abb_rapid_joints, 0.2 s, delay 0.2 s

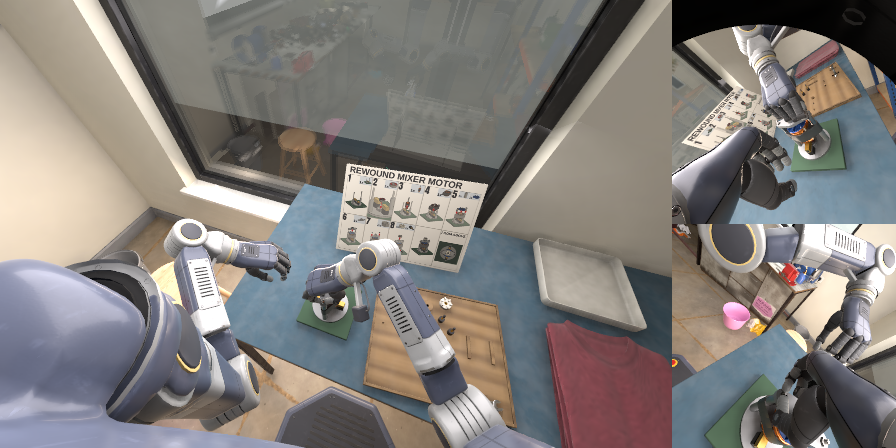R joints -27 25 -19 80 39 -84 -56, 337 147 134, -1 0 -100, -25 97 0, 0, tips 18 36 105, 18 57 108, 7 45 72, -10 41 64, -22 40 58. L joints 48 8 -2 99 52 -114 -89, 350 286 154, 10 -18 -98, -46 87 -21, 19, tips 15 -30 125, 21 -64 125, 4 -65 126, -12 -65 122, -28 -67 109. Torso joints 708. Base. Camera 105 28 764, 60 22 -77, 34 -94 0
T_ROB_R: MoveAbsJ [-26.6,25.1,-18.6,80.4,39.4,-84.1,-56.5], vmax, fine, tool0;
T_ROB_R: g_MoveTo 0.0;
T_ROB_R: Set_thumb [18.0,35.8,105.5];
T_ROB_R: Set_index [18.5,56.9,107.8];
T_ROB_R: Set_middle [6.7,44.6,71.9];
T_ROB_R: Set_ring [-10.1,41.0,64.0];
T_ROB_R: Set_little [-21.5,39.9,58.0];
T_ROB_L: MoveAbsJ [48.0,7.6,-2.0,99.2,52.2,-114.2,-88.9], vmax, fine, tool0;
T_ROB_L: g_MoveTo 19.4;
T_ROB_L: Set_thumb [15.0,-29.9,124.6];
T_ROB_L: Set_index [21.0,-64.0,125.3];
T_ROB_L: Set_middle [4.1,-64.5,125.5];
T_ROB_L: Set_ring [-12.4,-65.2,121.7];
T_ROB_L: Set_little [-27.6,-67.4,109.5];
Set_torso [708.1];
Set_base [0.0,0.0,0.0];

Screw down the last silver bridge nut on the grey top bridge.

T_ROB_R: g_MoveTo 3.6;
T_ROB_R: Set_thumb [10.4,34.4,104.5];
T_ROB_R: Set_index [25.1,60.0,107.9];
T_ROB_R: Set_middle [6.6,44.6,71.1];
T_ROB_R: Set_ring [-10.2,41.0,63.3];
T_ROB_R: Set_little [-21.4,39.9,58.1];
T_ROB_L: Set_thumb [15.1,-29.5,124.7];
T_ROB_L: Set_index [21.0,-64.1,125.3];
T_ROB_L: Set_middle [4.1,-64.4,126.1];
T_ROB_L: Set_ring [-12.5,-65.7,121.7];
T_ROB_L: Set_little [-27.5,-67.3,109.4];
Set_base [0.2,0.0,0.0];
